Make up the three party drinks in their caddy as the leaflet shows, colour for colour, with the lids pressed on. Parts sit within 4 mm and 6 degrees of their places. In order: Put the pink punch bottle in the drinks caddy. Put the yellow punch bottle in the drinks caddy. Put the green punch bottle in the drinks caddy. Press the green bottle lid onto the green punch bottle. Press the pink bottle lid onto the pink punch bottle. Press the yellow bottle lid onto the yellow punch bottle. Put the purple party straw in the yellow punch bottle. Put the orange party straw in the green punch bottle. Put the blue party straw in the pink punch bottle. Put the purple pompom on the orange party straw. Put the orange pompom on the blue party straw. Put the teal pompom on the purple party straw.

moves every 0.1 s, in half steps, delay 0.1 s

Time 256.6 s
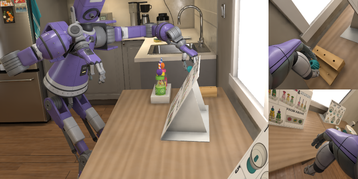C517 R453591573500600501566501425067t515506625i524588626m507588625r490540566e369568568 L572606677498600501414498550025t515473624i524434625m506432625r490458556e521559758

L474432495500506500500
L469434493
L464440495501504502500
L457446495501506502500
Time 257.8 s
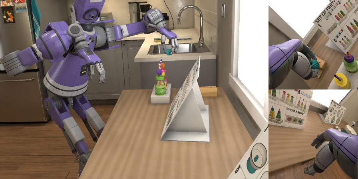C517 R453591573500600501566501425067t515506625i524588626m507588625r490540566e369568567 L542583672499600501420498561025t515473624i524434625m506433625r490458556e520553760

L449520496
L463526498e499498503
Re500500500 L476522499
L487512499
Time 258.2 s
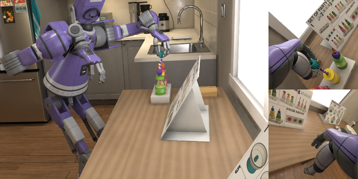C517 R453591573500600501566501425067t515506625i524588626m507588625r490540566e369567568 L531586671499600501421498561025t515473624i524434625m506433625r490458556e520553760

hold
L498498501
hold
hold
hold
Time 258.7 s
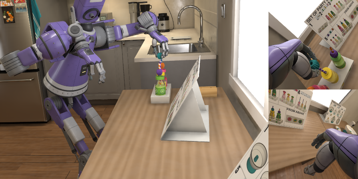C517 R453591573500600501566501425067t515506625i524588626m507588625r490540566e369568568 L530587671499600501421498561025t515473624i524434625m506433625r490458556e520553760

L500502500
L500504500
L498506501499500498500
L498506501
L498508501499500496500
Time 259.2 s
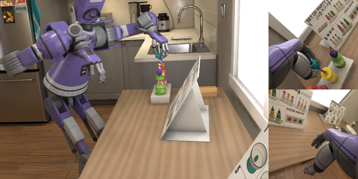C517 R453591573500600501566501425067t515506625i524588626m507588625r490540566e369568568 L530588672499600501421499561025t515473624i524434625m506433625r490458556e520554760

L497510499
L498512501
L500512500
L500512500
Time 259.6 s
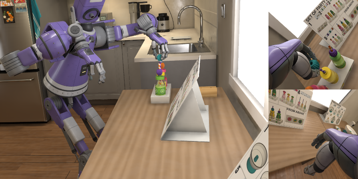C517 R453591573500600501566501425067t515506625i524588626m507588625r490540566e369568568 L530590672501600501421500561025t515473624i524434625m506433625r490458556e520555761

L498510501
L499510503
L501512502
L500512500
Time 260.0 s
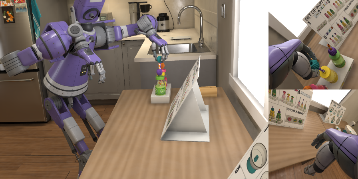C517 R453591573500600501566501425067t515506625i524588626m507588625r490540566e369568568 L530592672501600501421500562025t515473624i524434625m506433625r490458556e519555761

L499512498
L499512498
L500512500
L500512500
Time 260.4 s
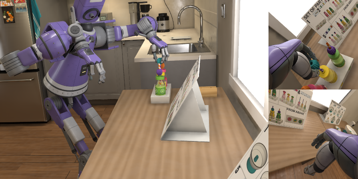C517 R453591573500600501566501425067t515506625i524588626m507588625r490540566e369568568 L530595671501600501421500562025t515473624i524434625m506433625r490458556e519556761

L500514500
L500512500
L502510499
L500510500
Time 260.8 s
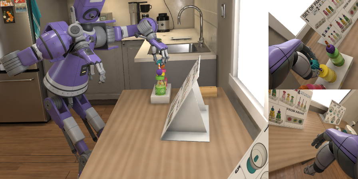C517 R453591573500600501566501425067t515506625i524588626m507588625r490540566e369568568 L530598671501600501421500562025t515473624i524434625m506433625r490458556e519557761

L500512500
L500512500
L499512498
L499512498t500488497i499506499m500506498r500499500
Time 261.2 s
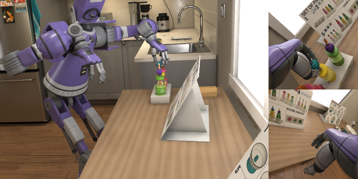C517 R453591573500600501566501425067t515506625i524588626m507588625r490540566e369568568 L530600671501600501421500561025t515473624i524434625m506433625r490458556e519558761

L502512499
L503512501
L503512501
L500512500e499496503
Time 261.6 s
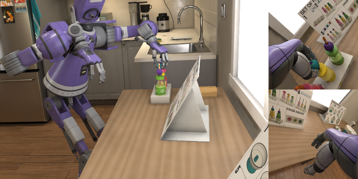C517 R453591573500600501566501425067t515506625i524588626m507588625r490540566e369568568 L530602671500600501421500562025t514473624i524434626m506432625r490457556e519559762

L500512500
L500512500
L498512501
L498510501
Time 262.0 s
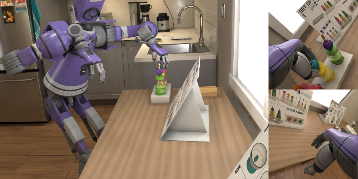C517 R453591573500600501566501425067t515506625i524588626m507588625r490540566e369567568 L530605671501600501421500562025t514473624i524434626m506432625r490457556e519559762

L498508501
L500500500
hold
hold
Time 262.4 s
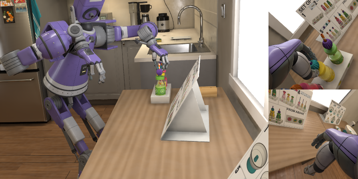C517 R453591573500600501566501425067t515506625i524588626m507588625r490540566e369567568 L530606671501600501421500562024t514473624i524434626m506433625r490457556e519559762

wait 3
Lt502489497
Lt501495499i500503499m500503499
Lt499500500i500499500m500499500
Lt499501500
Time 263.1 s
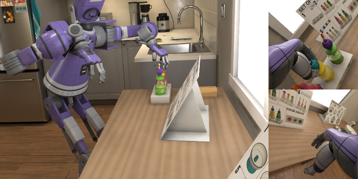C517 R453591573500600501566501425067t515506625i524588626m507588625r490540566e369567568 L530606671501600501421500562025t515473624i524434625m506433625r490457556e519559762

Lt500501500i500498500m500498500
Lt500502500i500498500m500498500
Lt500503500i500497500m500497500
Lt500509500i500491500m500491500r500502504
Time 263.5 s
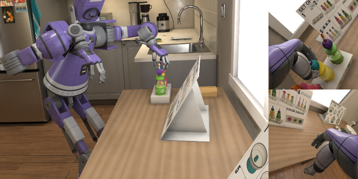C517 R453591573500600501566501425067t515506625i524588626m507588625r490540566e369567568 L530606671501600501421500562029t514475624i524432626m506430625r490457556e519559762

Lt501508500m500494500r500501505
Lr500501505
Li499498500r500501506
hold
